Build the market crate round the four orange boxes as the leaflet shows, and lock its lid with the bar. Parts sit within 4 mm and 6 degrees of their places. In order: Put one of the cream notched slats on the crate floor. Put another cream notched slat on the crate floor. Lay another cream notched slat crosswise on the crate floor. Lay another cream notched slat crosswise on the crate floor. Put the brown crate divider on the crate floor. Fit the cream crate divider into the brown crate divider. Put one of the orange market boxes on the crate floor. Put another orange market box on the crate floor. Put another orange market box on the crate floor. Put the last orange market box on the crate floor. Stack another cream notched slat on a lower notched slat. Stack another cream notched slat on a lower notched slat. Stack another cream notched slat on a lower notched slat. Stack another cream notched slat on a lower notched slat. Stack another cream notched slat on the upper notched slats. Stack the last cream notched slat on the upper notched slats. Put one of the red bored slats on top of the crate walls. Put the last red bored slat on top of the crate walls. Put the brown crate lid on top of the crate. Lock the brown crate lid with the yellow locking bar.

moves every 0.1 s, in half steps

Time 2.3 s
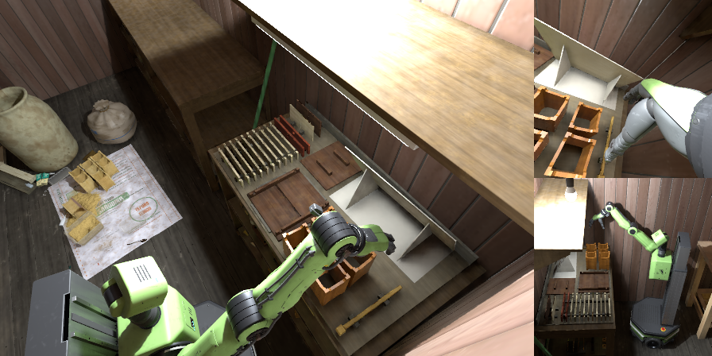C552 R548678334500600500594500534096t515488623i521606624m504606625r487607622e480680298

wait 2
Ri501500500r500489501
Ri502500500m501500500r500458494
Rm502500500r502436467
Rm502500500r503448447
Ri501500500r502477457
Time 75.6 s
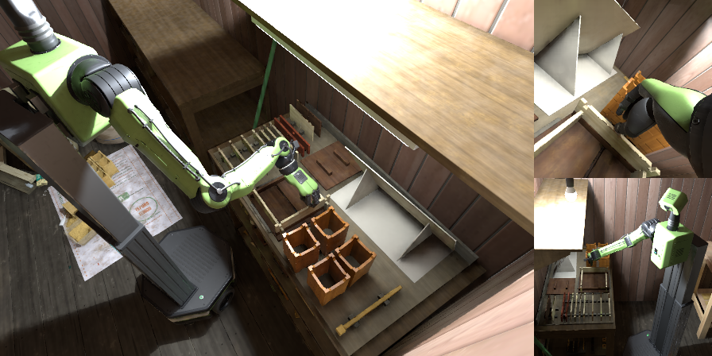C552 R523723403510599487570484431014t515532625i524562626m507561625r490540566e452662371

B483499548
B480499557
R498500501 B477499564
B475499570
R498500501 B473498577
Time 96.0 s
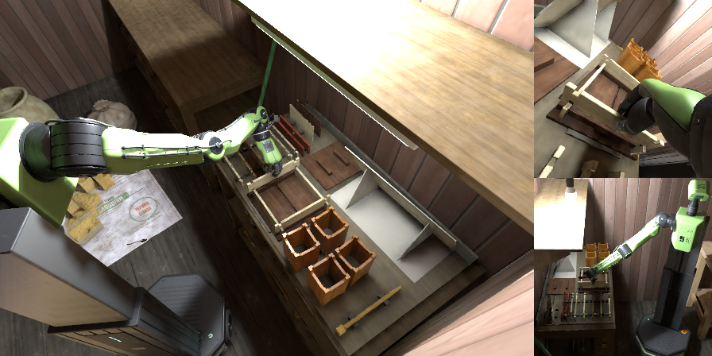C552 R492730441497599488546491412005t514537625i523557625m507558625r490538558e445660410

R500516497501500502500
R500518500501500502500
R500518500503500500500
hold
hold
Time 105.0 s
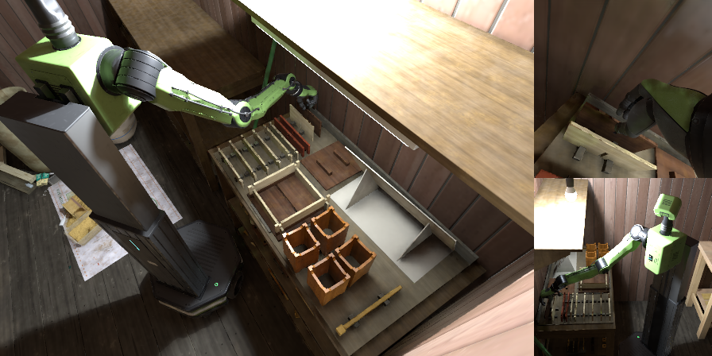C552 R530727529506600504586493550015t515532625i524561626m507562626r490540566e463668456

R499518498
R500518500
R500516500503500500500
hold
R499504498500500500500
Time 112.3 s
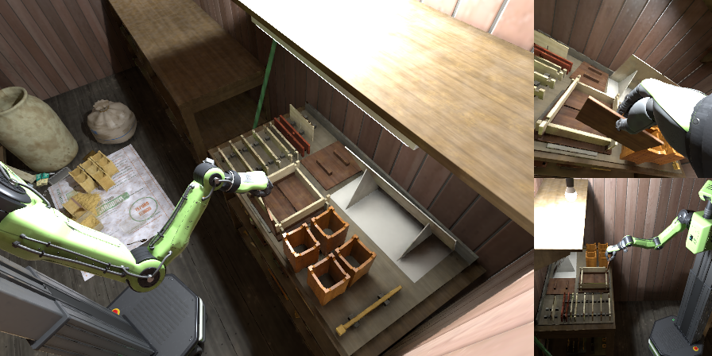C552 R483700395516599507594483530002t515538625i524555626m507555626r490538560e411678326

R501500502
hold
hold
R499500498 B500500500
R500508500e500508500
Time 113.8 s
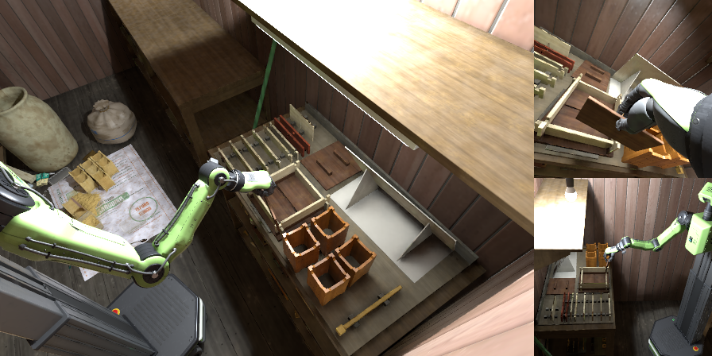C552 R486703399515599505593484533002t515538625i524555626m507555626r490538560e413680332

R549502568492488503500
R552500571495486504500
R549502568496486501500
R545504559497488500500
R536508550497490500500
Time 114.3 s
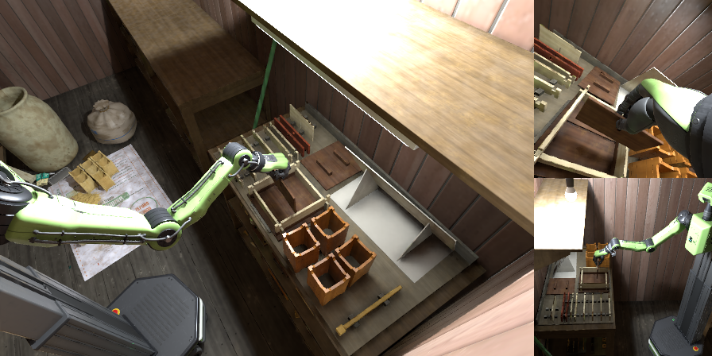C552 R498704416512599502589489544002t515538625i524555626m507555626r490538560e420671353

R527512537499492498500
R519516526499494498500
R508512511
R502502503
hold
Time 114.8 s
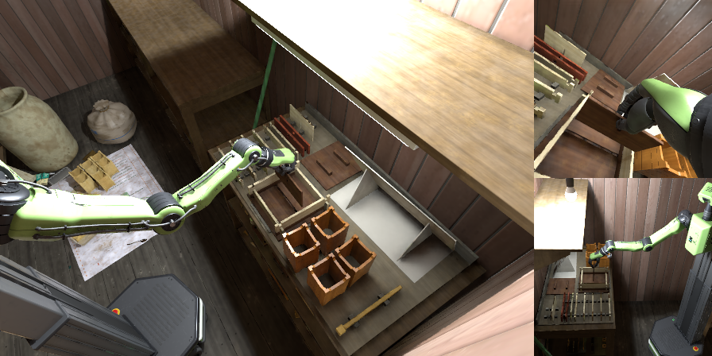C552 R502707422512599501587489548002t515538625i524555626m507555626r490538560e422666359

hold
hold
R500500500500500500500
hold
hold
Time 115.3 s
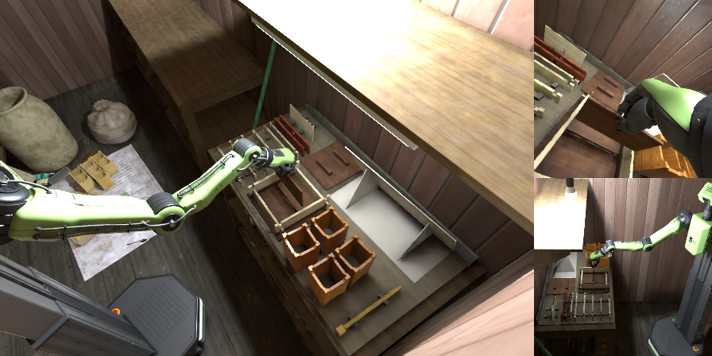C552 R503707422512599501587489548002t515538625i524555626m507555626r490538560e422666359

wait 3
R498498501
R497498502498500501500
R497498502
hold
R497506500502500499500
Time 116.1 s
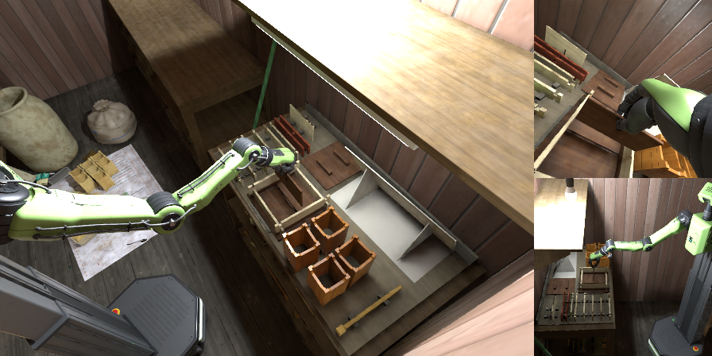C552 R502707422511599501587490548002t515538625i524555626m507555626r490538560e422666359

R496514498503500498500
R498522497
R499528498
R500536500
R501542502500498503500
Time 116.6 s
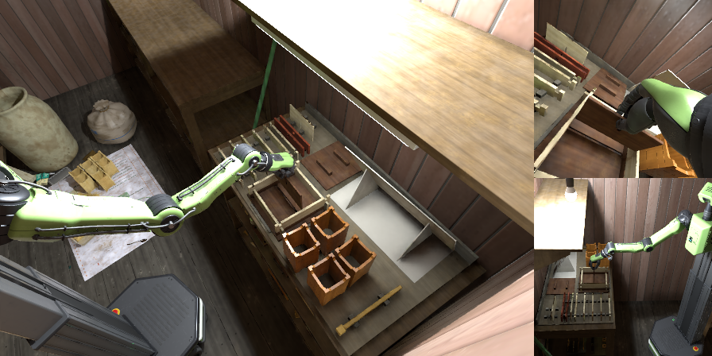C552 R502713422512599502587488548002t515538625i524555626m507555626r490538560e421667359

R503542500
R503542500498498504500
R503542500
R502538503500500503500
R500526500500500503500
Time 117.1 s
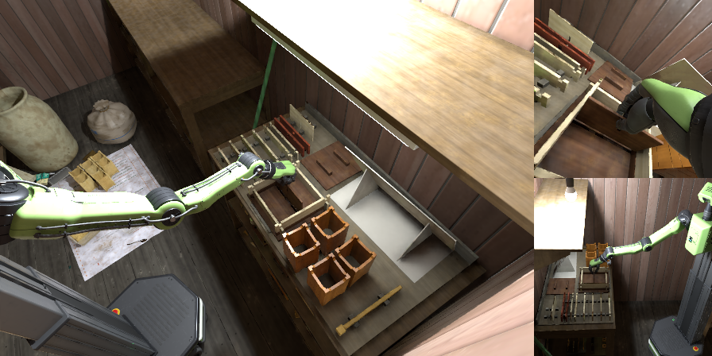C552 R502724422509600501587491549002t515538625i524555626m507555626r490538560e422664362

R500508500
hold
hold
hold
hold
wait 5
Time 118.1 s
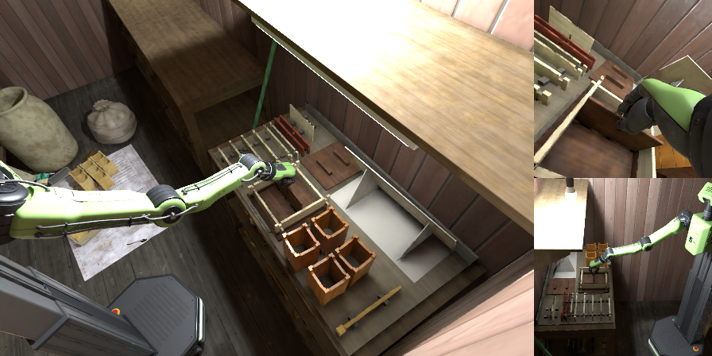C552 R502725422509600501587492549002t515538625i524555626m507555626r490538560e422663363

R500502500
R500506500
R501508502
R501508502498500501500
R501510502
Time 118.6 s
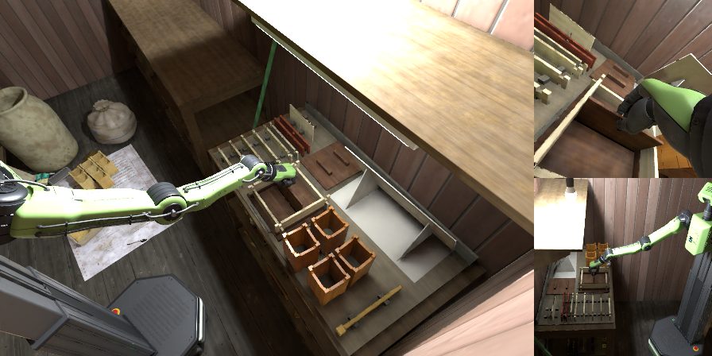C552 R503727422508600501587493549002t515538625i524555626m507555626r490538560e423662364

R501512502498500501500
R500514500
R500510500
R499506498500500500500
hold
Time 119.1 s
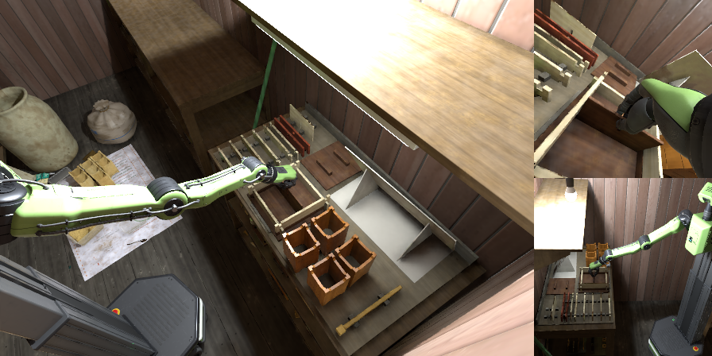C552 R503730422507600501587493550002t515538625i524555626m507555626r490538560e424659366

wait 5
Rt501505499i499497499m500497499r500500499
Rt499500500i500499500m500499500r500500501
Rt500499500i500502500m500502500r500500501
Rt500498500i500503500m500503500r500500501
Rt500497500i500504500m500504500
Rt500495500i500505500m500505500r500500501
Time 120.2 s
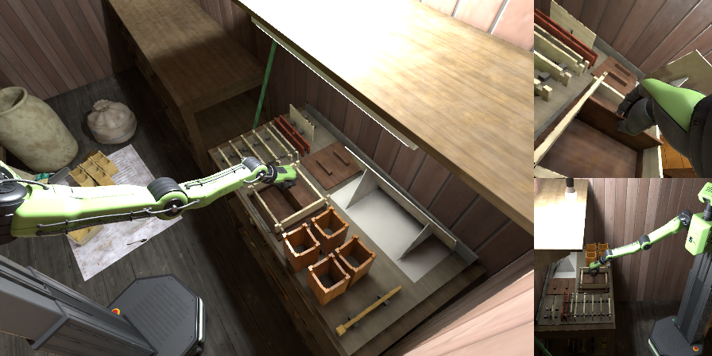C552 R503730422507600501587493550009t515535625i524559626m507559626r490538561e424659366

Rr500501503
Rr500502504
Rr500502504
Rm499500500
hold
hold
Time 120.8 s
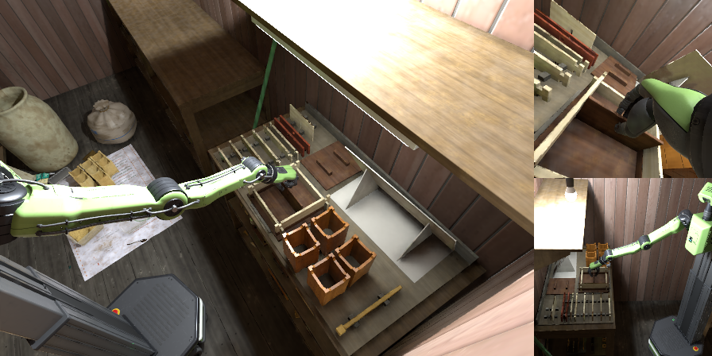C552 R503730422507600501587493550015t515532625i524562626m506562626r490540565e424659366

R501494502
R501488502
R500476500
R499468498497500500500
R502456486498506501500
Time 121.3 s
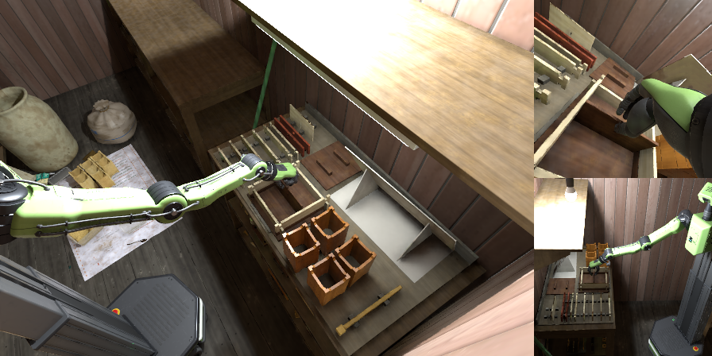C552 R503725422508600500587494550015t515532625i524562626m506562626r490540566e423661364

R513452463501516502500
R518454443504524502500
R522460432504528502500
R517468435504526502500
R516474447503522500500
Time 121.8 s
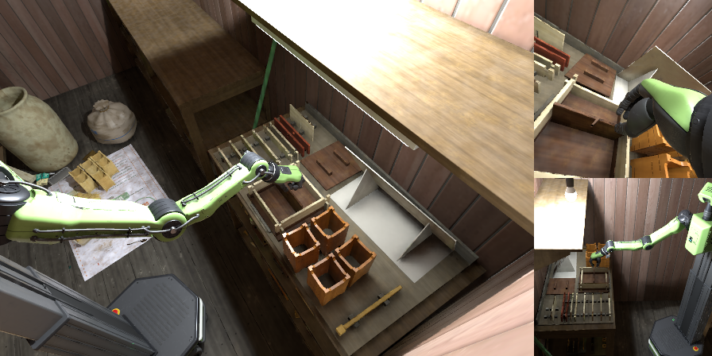C552 R507714409506600501595494532015t515532625i524562626m506562626r490540566e424666353

R510482466503516500500
R504492485
hold
hold
hold
B503500501
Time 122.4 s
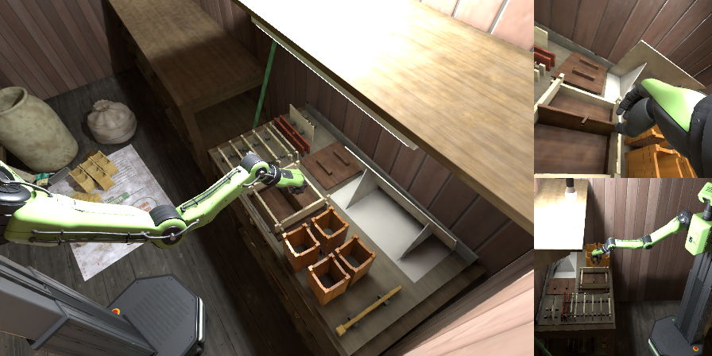C552 R508712405506600502597494525015t515532625i524562626m506562626r490540566e425667350

B510500506
B521500512
B533501518
B544501523
B554501528
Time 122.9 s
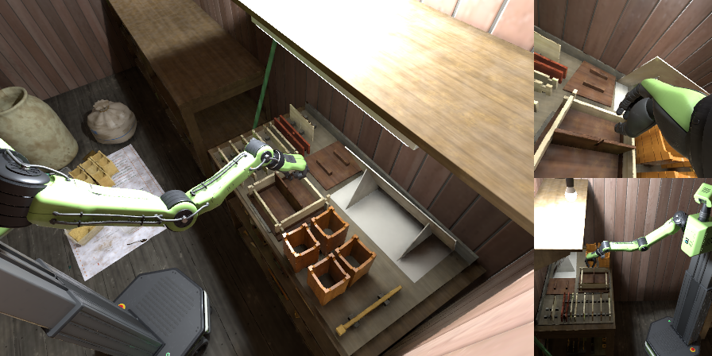C552 R512712424506600503595493530015t515532625i524562626m506562626r490540566e432667365

B561502532
R500500503 B566502536
B568502537
B570502537
B569502539
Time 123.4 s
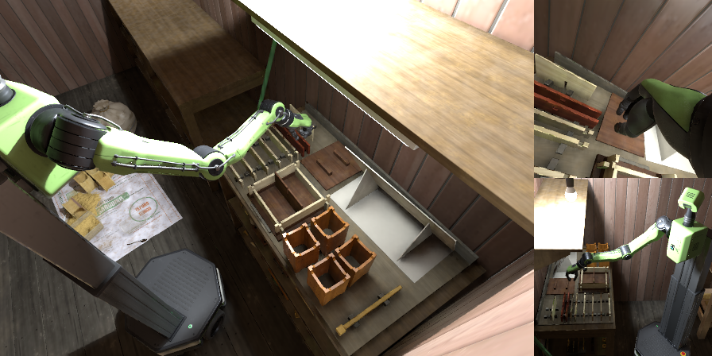C552 R520712475505600503591494542015t515532625i524562626m506562626r490540566e447667407

B566502537
B560502534
B553502530
B545501524
B534501517
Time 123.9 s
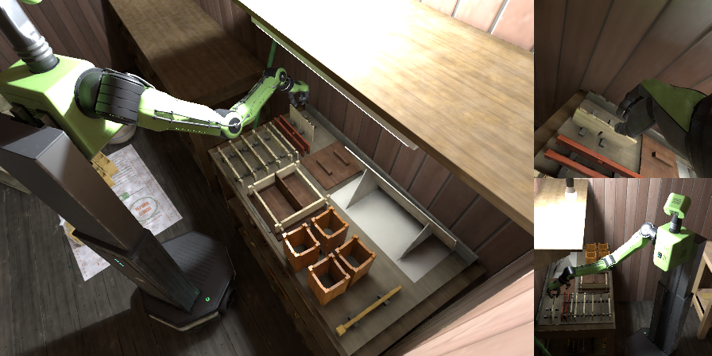C552 R520713522505600503585494552015t515532625i524562626m506562626r490540566e456667445

R501498494 B523501512
B511500506
hold
hold
hold
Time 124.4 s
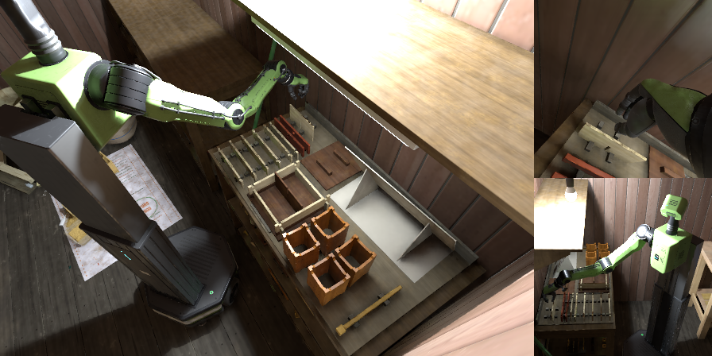C552 R520712530505600504584494553015t515532625i524562626m506562626r490540566e457667453

R498500501
hold
hold
hold
hold
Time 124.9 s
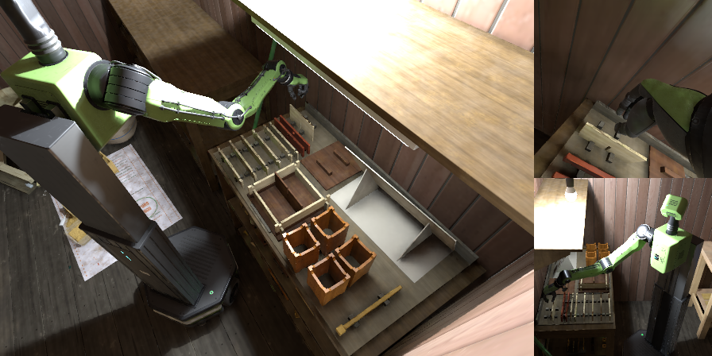C552 R520712530505600504584494554015t515532625i524562626m506562626r490540566e457667453

R500502500
R500516500e500516500
R498532501e500534500
R500544500e500546500
R501544502e500544500
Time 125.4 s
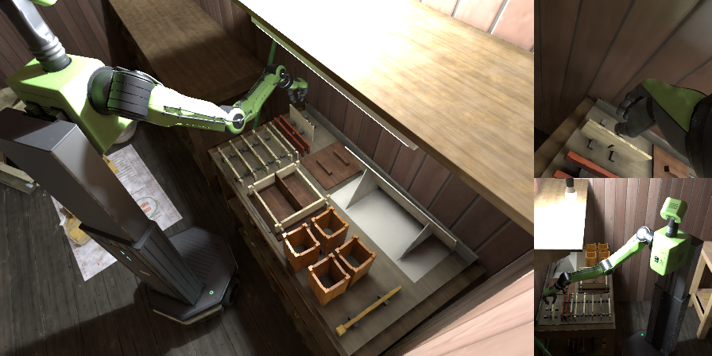C552 R520718530505600504584494554015t515532625i524562626m506562626r490540566e457673452

R500536500e500538500
R498518501e500522500
hold
hold
hold
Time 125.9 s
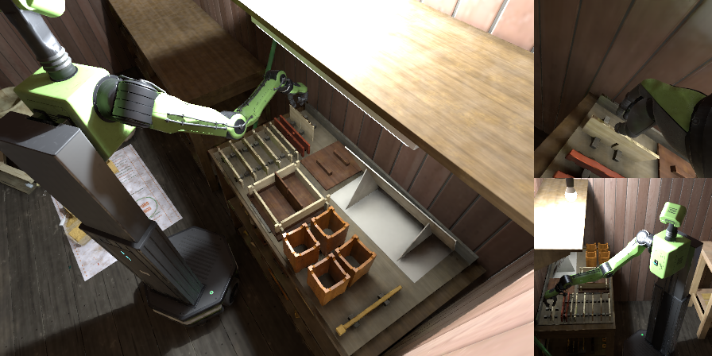C552 R520723531505600504584494554015t515532625i524562626m506562626r490540566e457678453

hold
hold
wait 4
R501508492500502500500
R503518480500504500500
R504522475500506500500
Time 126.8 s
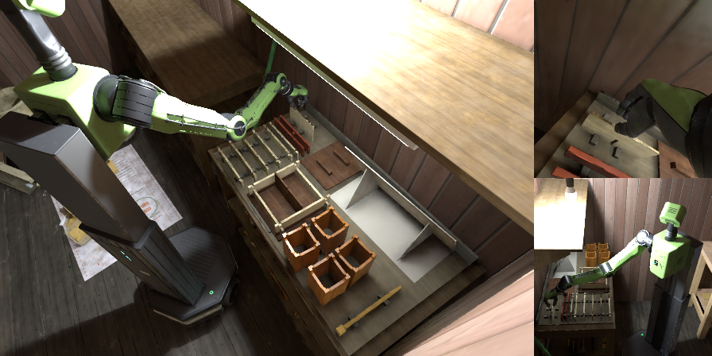C552 R520725528505600504585494552015t515532625i524562626m506562626r490540566e457679451

R504522478503506500500
R502520486
R501520494
R500518500
R500520500501500502500
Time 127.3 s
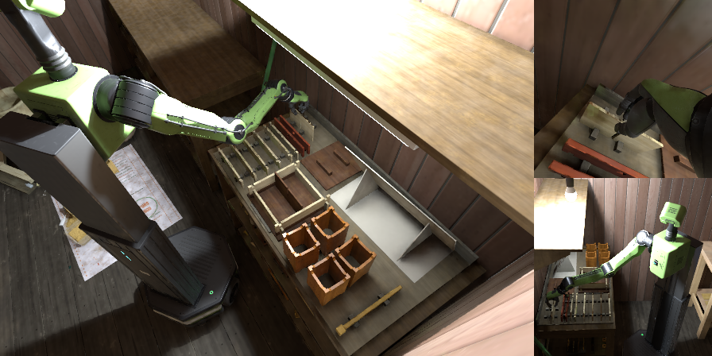C552 R521730526505600505586493550015t515532625i524562626m506562626r490540566e457680448

R500518500
R500516500
hold
hold
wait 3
Rt500507500i500494500m500494500
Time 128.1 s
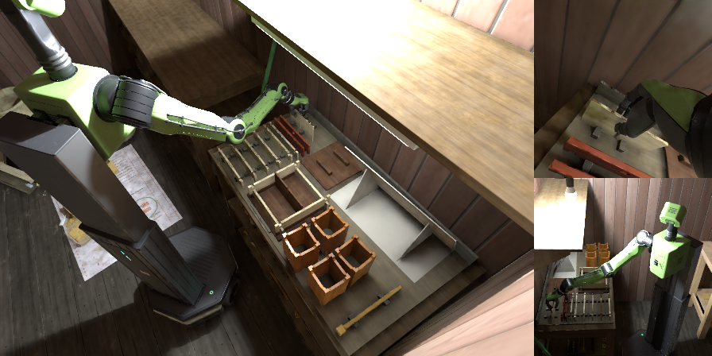C552 R521733526504600505586494550015t515532625i524562626m506562626r490540566e457681449

hold
Rt500507499i500494499m500494499
Rt500507499i500493499m500493499
Rt500502499i500498500m500498499
Rt501507498i499497499m500497498
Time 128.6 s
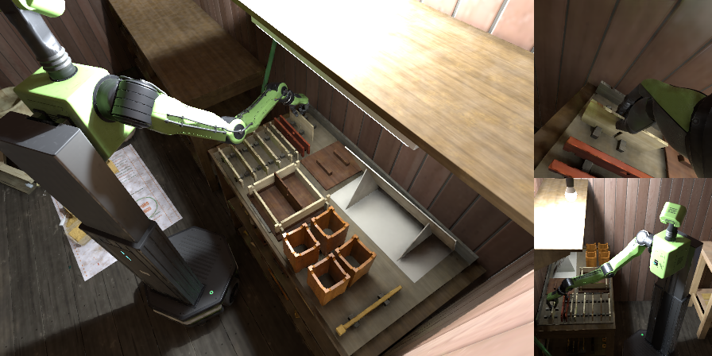C552 R521733526504600505586494550003t515537625i525555626m506555626r490540566e457681449

Rt501512496i498496498m500496497r500500497
Rt502514495i498495497m500495497
Ri499495498r500500497
Ri499494498m500494498r500500497
Rt501511496
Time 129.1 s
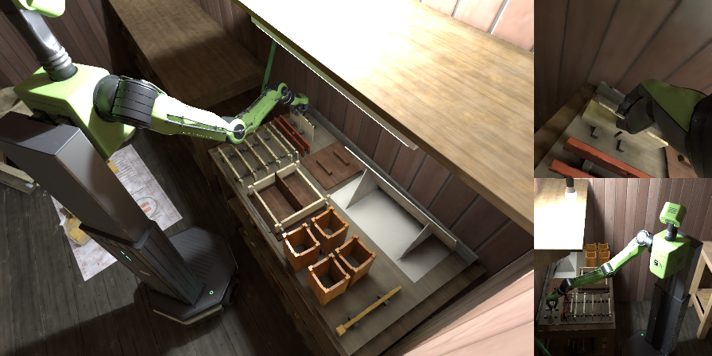C552 R521733526504600505586494550002t515539624i524556625m507556625r490540562e457681449

Rr500498499
Rm499494497r500498499
Rt501512496
Rr500499498
hold
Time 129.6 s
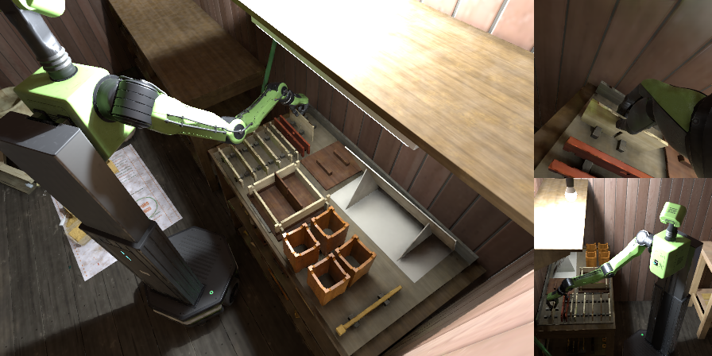C552 R521733526504600505586494550002t515539624i524555625m506555625r490538560e457681449

hold
hold
hold
hold
hold
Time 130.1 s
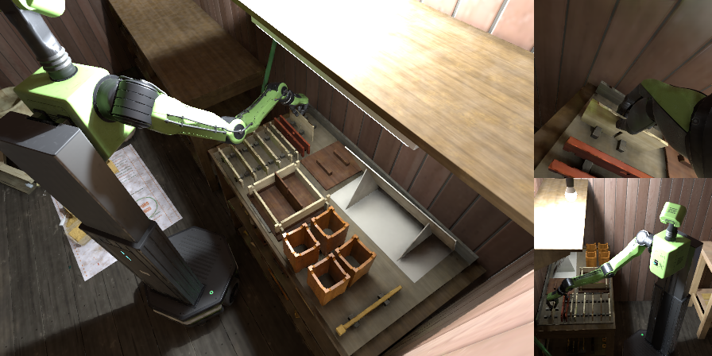C552 R521733526504600505586494550002t515539624i524555625m506555625r490538559e457681449

R500496500
R500480500
R499460498499502498500
R499438496498502497500
R501426487498504497500
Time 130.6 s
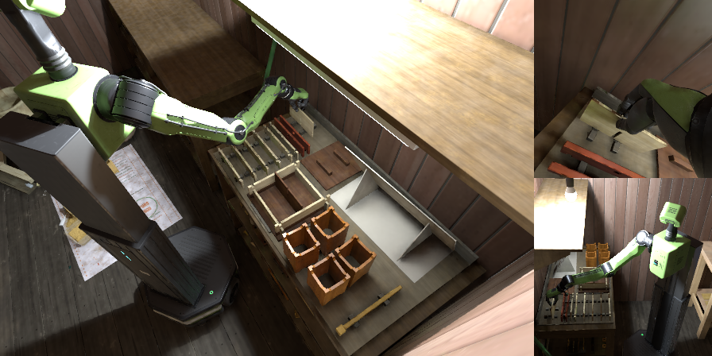C552 R521724525506600504587493549002t515539624i524555625m506555625r490538559e458681448

R505422459499514496500
R507430428501522494500
R510440409503528493500
R512448400503532493500
R509454397503534493500
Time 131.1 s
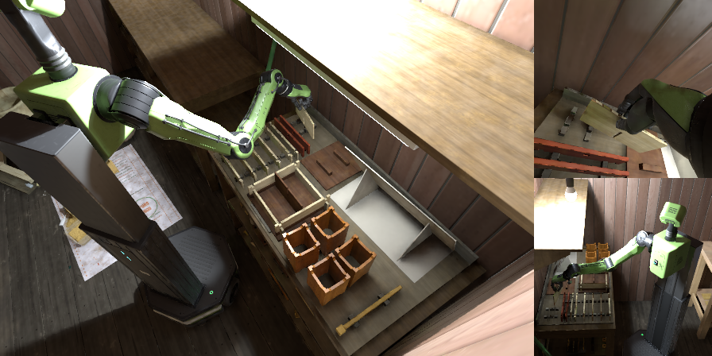C552 R523707505512599504595487529002t515539624i524555625m506555625r490538559e463682432

R509456397501534492500
R509458397500536490500
R508458395501536487500
R508458395501536484500
R508458398500536483500
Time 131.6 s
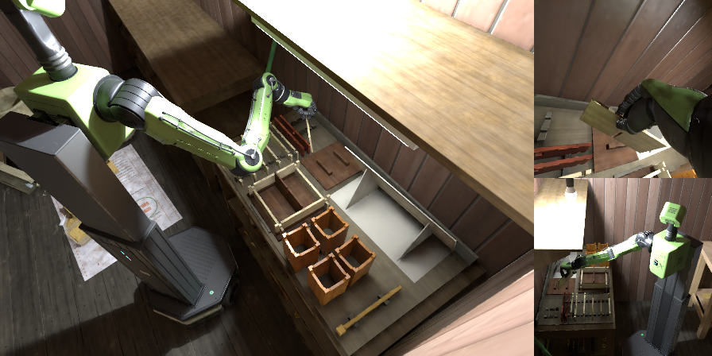C552 R526696479525597501597475498002t515539624i524555625m506555625r490538559e472676410

R507462408498534484500
R504468420498530484500
R503474436499524486500
R502480452499518488500
R503488473498512494500
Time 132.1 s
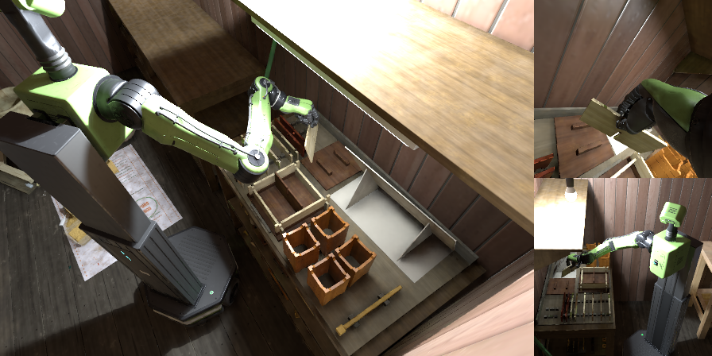C552 R527689462536593494591464478002t515539624i524555625m506555625r490538559e478665397

hold
hold
R500500500
hold
hold
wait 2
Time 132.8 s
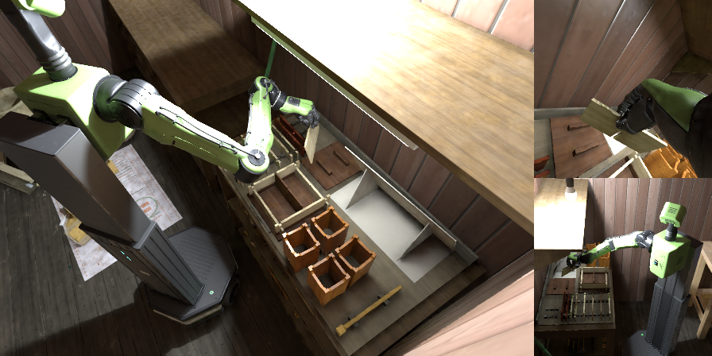C552 R527689461536593493590464477002t515539624i524555625m506555625r490538559e478664397

B500500495
B500500481
R499500498 B500500462
R499500496 B500500446
B500500441
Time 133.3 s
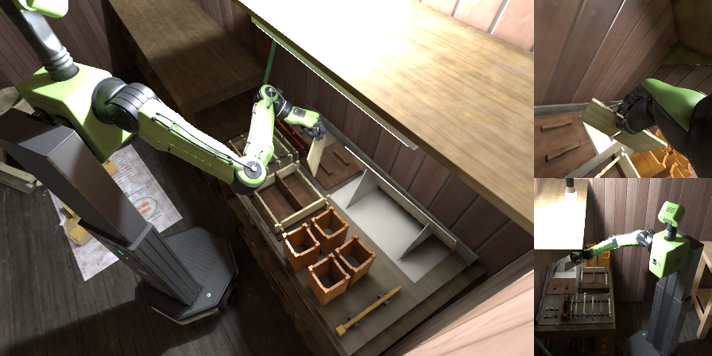C552 R532689442535593489587463467002t515539624i524555625m506555625r490538559e476664386

B500500446
B500500460
B500500479
B495500495
R501498504 B484500502
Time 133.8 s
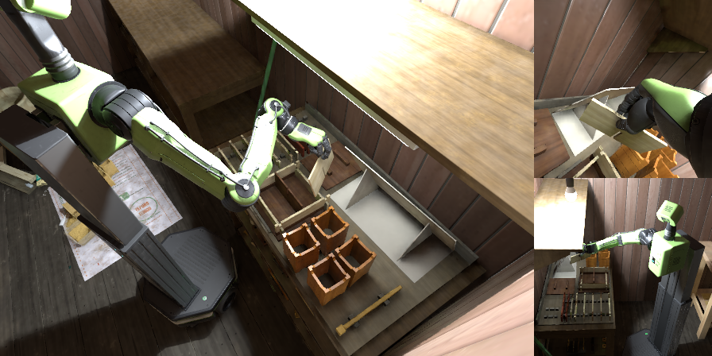C552 R533690425534593486583463459002t515539624i524555625m506555625r490538559e472664372

B470500501
B457500500
B446500500
B438500500
B435500500
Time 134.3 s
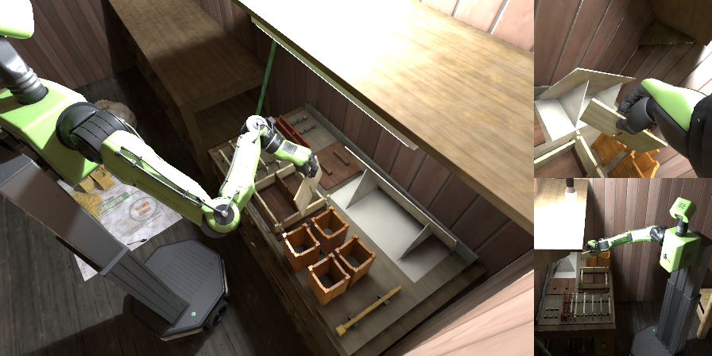C552 R520689403534593486584464459002t515539624i524555625m506555625r490538559e460665353

B434500500
B437500500
B442500500
B451500500
B462500500
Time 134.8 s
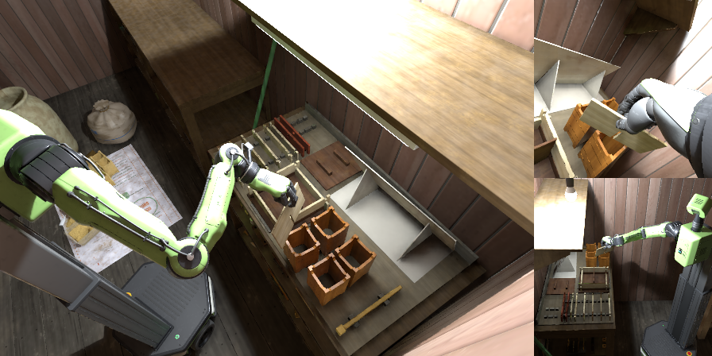C552 R503689378534593486584464459002t515539624i524555625m506555625r490538559e443664327

B476500500
R502502506 B490500502
B498500510
B501500524
R501500504 B500500542
